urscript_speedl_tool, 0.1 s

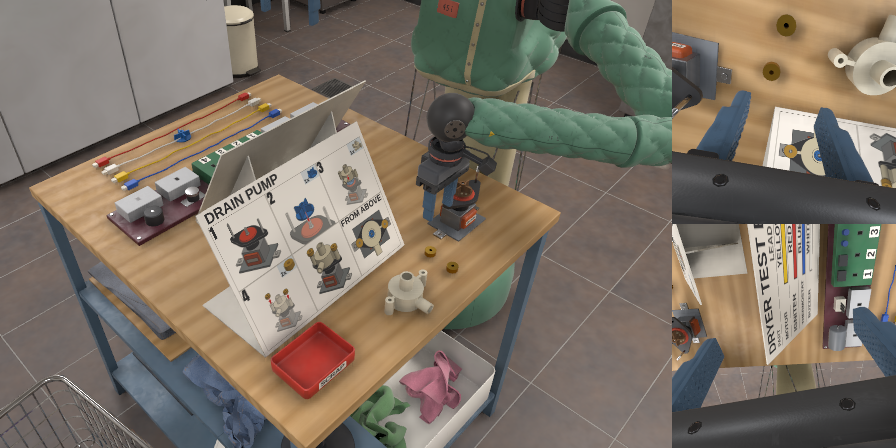R -94 479 1200, 0 100 0, -82 0 57, 110. L 206 793 968, -1 100 -1, -70 -1 -72, 55. Base. Camera 948, 0 65 76, 100 0 0

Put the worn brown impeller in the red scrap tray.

speedl(in_tool([0.000, 0.000, 0.000, 0.00, 0.00, 0.00]), a=5) # right
rq_move(0) # right
speedl(in_tool([-0.061, -0.246, -0.034, 0.00, 0.00, 0.00]), a=5) # left
rq_move(127) # left
set_base([0.000, 0.000, 0.00])
